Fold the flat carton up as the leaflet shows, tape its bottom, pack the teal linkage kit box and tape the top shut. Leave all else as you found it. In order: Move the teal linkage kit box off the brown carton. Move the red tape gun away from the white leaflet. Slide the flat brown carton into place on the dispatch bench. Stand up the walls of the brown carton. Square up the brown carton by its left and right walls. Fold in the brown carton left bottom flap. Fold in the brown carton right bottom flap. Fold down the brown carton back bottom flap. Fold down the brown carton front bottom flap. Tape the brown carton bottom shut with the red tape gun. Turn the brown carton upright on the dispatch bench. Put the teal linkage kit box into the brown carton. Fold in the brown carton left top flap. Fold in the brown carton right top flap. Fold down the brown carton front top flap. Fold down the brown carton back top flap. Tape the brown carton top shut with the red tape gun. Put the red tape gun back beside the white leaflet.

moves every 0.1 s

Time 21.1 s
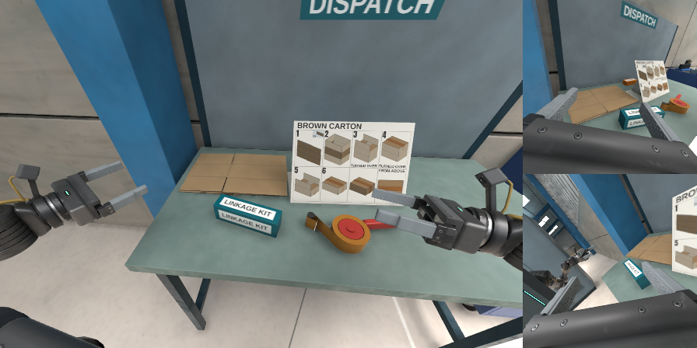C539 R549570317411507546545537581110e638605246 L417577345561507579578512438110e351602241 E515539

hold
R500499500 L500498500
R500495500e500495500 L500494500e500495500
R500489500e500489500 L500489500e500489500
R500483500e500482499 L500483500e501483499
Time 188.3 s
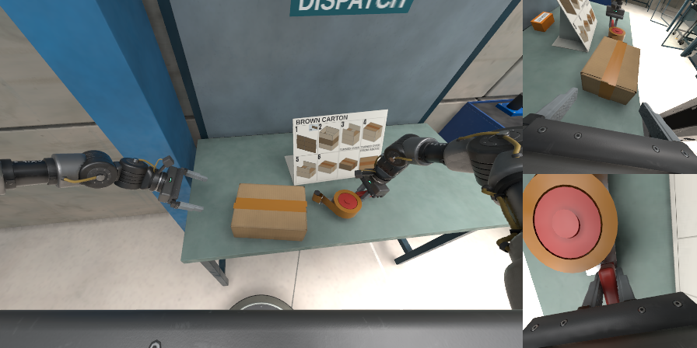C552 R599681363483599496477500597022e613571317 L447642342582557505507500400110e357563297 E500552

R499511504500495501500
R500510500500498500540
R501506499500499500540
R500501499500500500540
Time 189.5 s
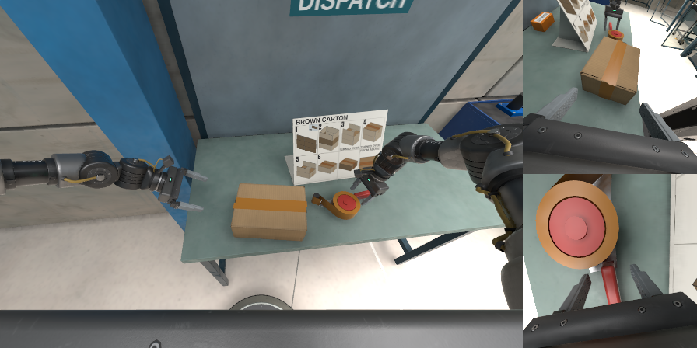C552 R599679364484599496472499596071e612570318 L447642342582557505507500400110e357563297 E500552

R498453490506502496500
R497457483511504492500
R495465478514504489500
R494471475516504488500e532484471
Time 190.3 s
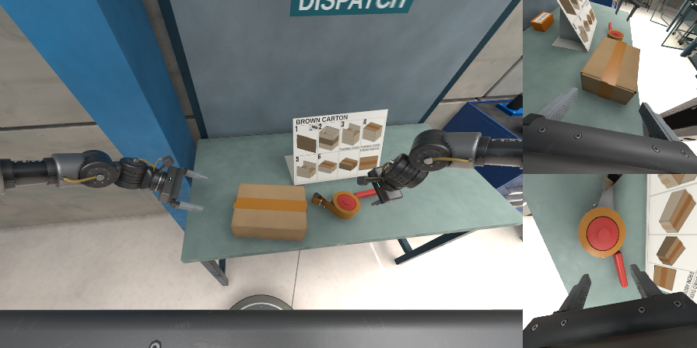C552 R596654350508595530478473594071e633553301 L447642342582557505507500400110e357563298 E500552

Re502502499
hold
hold
hold
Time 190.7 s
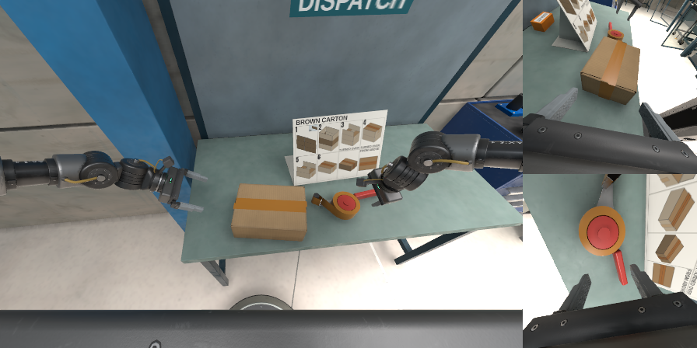C552 R596655350509595530479473594071e633554301 L447642342582557505507500400110e357564298 E500552

hold
hold
hold
hold
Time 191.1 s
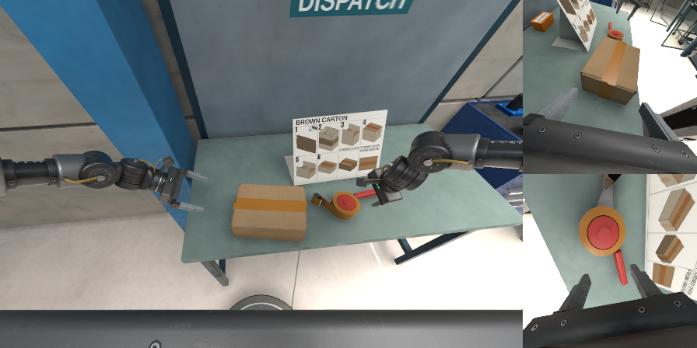C552 R596655350509595530478473594071e633554301 L447642342582557505507500400110e357564298 E500552

hold
hold
hold
hold
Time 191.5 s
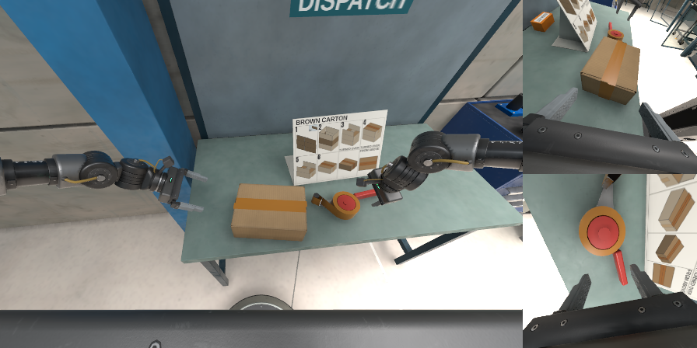C552 R596655350509595530478473594071e633554301 L447642342582557505507500400110e357564298 E500552

done
